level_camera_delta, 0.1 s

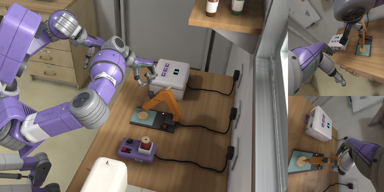R 26 750 916, 33 87 -37, 75 0 66, 5, tips 18 32 106, 18 61 107, 6 44 74, -10 40 66. L -183 704 1003, 0 100 0, -88 0 -48, 96, tips 15 12 123, 21 -106 124, 4 -106 125, -13 -107 122. Camera 947, 0 66 75, 100 -1 0

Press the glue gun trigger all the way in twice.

R507500499500500499501t500500500i500500500m500501500r500500500 L500500500
